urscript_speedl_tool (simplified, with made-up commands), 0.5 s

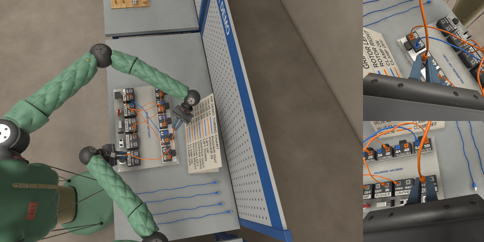R -234 1245 217, 65 74 14, 21 0 -98, 11. L 38 1246 380, -39 73 -56, -82 0 57, 11. Base. Camera 2295, 6 95 32, 100 -6 0

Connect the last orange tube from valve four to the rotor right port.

right: speedl(in_tool([-0.064, -0.006, 0.142, -0.06, 0.10, 0.07]), a=5)
right: rq_move(254)
left: speedl(in_tool([-0.066, 0.044, 0.137, -0.03, 0.05, 0.02]), a=5)
left: rq_move(254)
set_base([0.000, 0.000, 0.000])
